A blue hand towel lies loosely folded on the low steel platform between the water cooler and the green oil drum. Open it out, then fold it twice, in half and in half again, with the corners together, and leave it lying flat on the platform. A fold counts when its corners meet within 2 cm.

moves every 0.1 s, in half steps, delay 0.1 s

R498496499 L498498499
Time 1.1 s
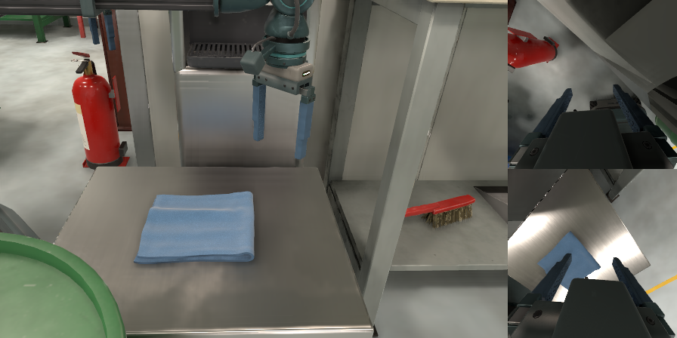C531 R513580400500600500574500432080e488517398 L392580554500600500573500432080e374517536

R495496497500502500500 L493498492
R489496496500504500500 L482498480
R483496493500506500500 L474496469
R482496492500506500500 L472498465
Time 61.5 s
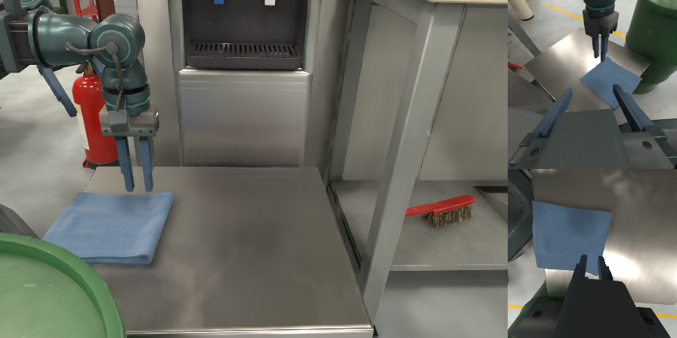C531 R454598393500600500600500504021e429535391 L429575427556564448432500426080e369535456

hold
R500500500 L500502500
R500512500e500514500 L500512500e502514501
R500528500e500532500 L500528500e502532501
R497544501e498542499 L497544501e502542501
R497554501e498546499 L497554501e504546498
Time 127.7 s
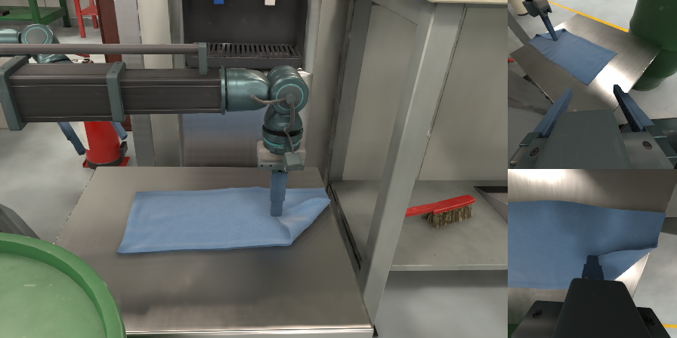C531 R515618403500600500600500504000e490555401 L429595427556564448432500426080e369555456

R520498486
R521498484
R522498483
R524496482
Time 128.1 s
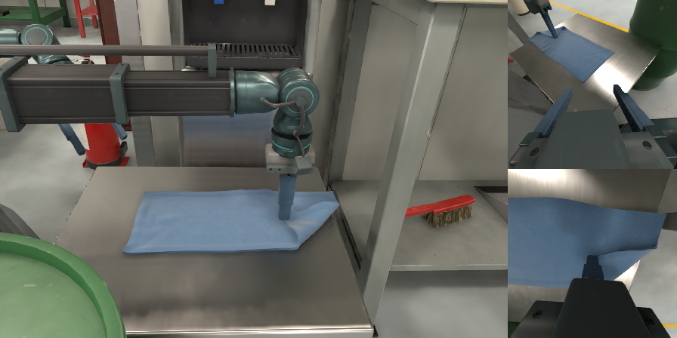C531 R519618400500600500600500504000e495555398 L429595427556564448432500426080e369555456

R527498481
R528496479
R529496478
R531496479
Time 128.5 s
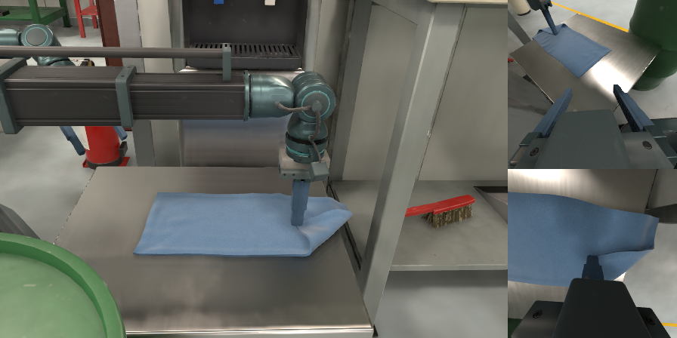C531 R526618395500600500600500504000e501555394 L429595427556564448432500426080e369555456

R531496479
R532496477
R532496477
R531496479
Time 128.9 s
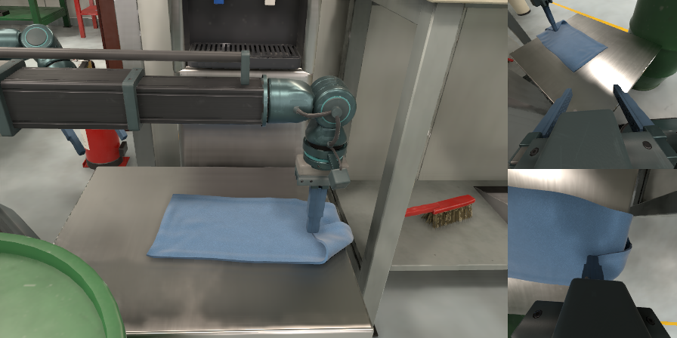C531 R532618391500600500600500504000e508555390 L429595427556564448432500426080e369555456

R531496479
R529496478
R527496481
R525496485
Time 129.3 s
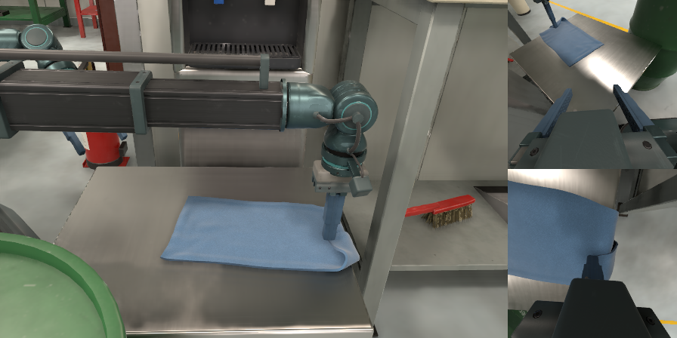C531 R539618386500600500600500504000e514555386 L429595427556564448432500426080e369555456

R523496484
R522496483
R518496485
R514496487
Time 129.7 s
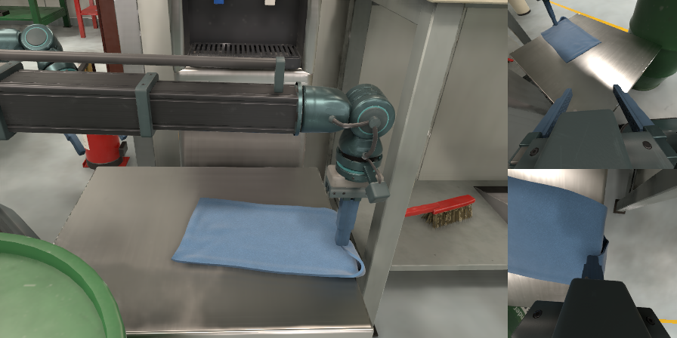C531 R543618383500600500600500504000e519555384 L429595427556564448432500426080e369555456

R507496492
R502496497
hold
hold
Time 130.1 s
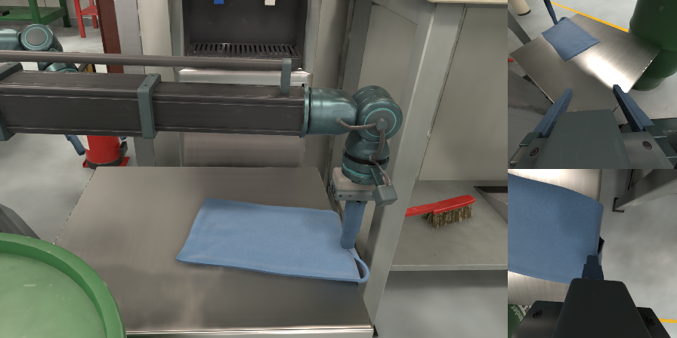C531 R544618382500600500600500504000e520555383 L429595427556564448432500426080e369555456

hold
hold
hold
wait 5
R489496503
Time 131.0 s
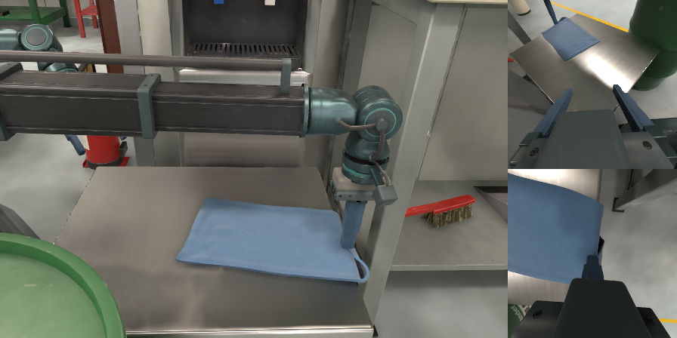C531 R544618382500600500600500504000e520555383 L429595427556564448432500426080e369555456

R479496509
R475496511
R480496511
R487496506
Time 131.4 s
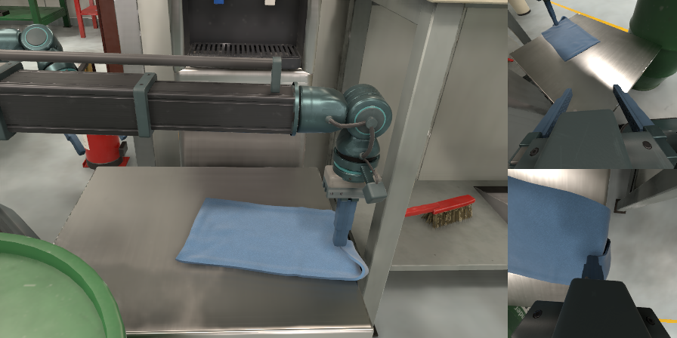C531 R540618384500600500600500504000e516555384 L429595427556564448432500426080e369555456

hold
hold
hold
hold
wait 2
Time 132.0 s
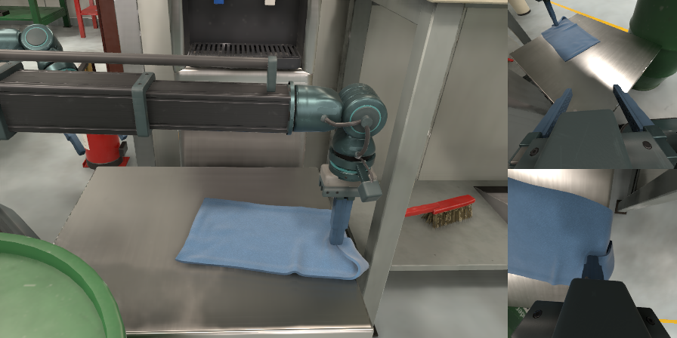C531 R540618384500600500600500504000e515555385 L429595427556564448432500426080e369555456

hold
R497486501e497490501 L499486502e500490500
R497470501e497474501 L499472502e500474500
R497458501e498462499 L498460499e500462500
R500460500e500464500 L498460499e500464500
R500472500e500476500 L498472499e500476500
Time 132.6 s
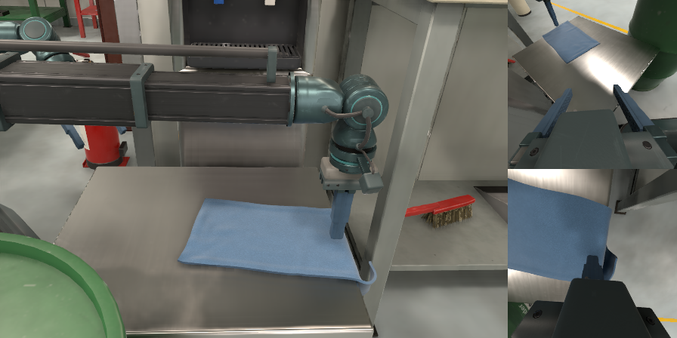C531 R540613384500600500600500504000e515548385 L429590427556564448432500427080e369548456

hold
hold
hold
hold
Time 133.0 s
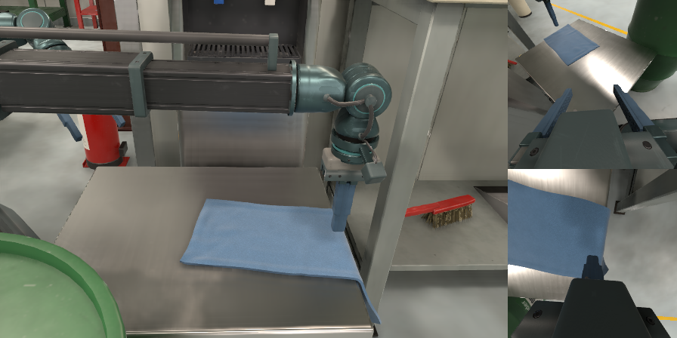C531 R540611384500600500600500504000e515547385 L429588427556564448432500426080e369547456

hold
hold
hold
hold
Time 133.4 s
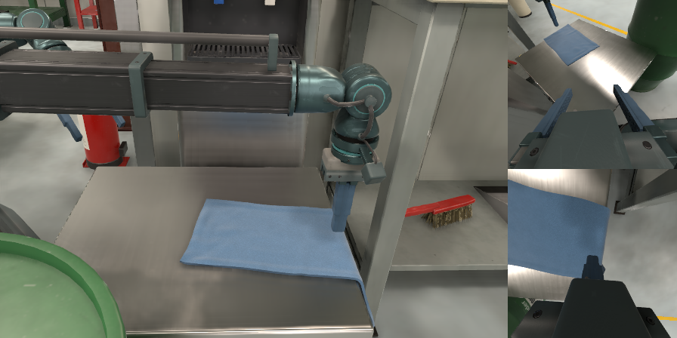C531 R540611384500600500600500504000e515547385 L429588427556564448432500426080e369547456

hold
hold
hold
hold
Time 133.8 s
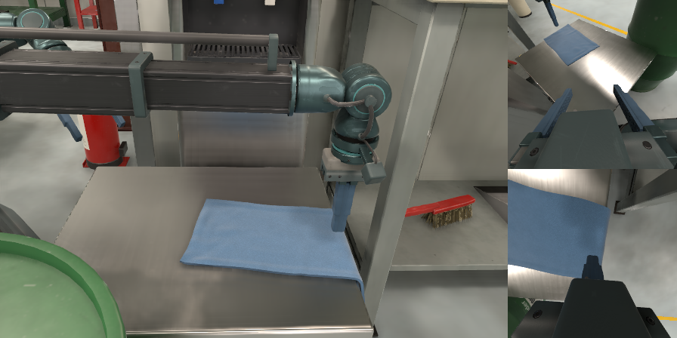C531 R540611384500600500600500504000e515547385 L429588427556564448432500426080e369547456

hold
hold
hold
hold
